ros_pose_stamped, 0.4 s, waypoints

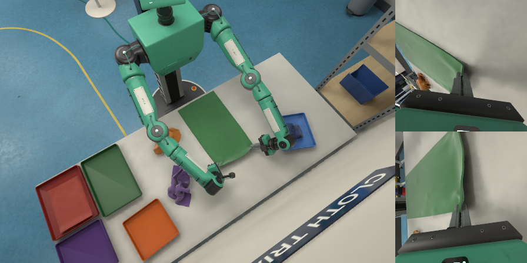R 717 -108 810, -44 47 -77, 87 0 -50, 3. L 736 131 811, -43 -47 -77, 88 0 -48, 3. Base. Camera 874 -318 2015, -31 17 -94, 53 85 -1
right_pose: {position: {x: 0.7174, y: -0.1080, z: 0.8105}, orientation: {x: -0.708, y: -0.618, z: 0.012, w: 0.342}}
right_gripper: {position: 0.0029}
left_pose: {position: {x: 0.7362, y: 0.1312, z: 0.8113}, orientation: {x: -0.623, y: -0.706, z: 0.337, w: 0.006}}
left_gripper: {position: 0.0029}
base: {forward: 0.0000, left: 0.0000, turn_left: 0.000}

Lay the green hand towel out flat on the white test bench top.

right_pose: {position: {x: 0.7177, y: -0.1078, z: 0.8110}, orientation: {x: -0.708, y: -0.617, z: 0.013, w: 0.343}}
right_gripper: {position: 0.0022}
left_pose: {position: {x: 0.7357, y: 0.1312, z: 0.8117}, orientation: {x: -0.622, y: -0.706, z: 0.340, w: 0.008}}
left_gripper: {position: 0.0015}
base: {forward: 0.0003, left: 0.0000, turn_left: 0.000}
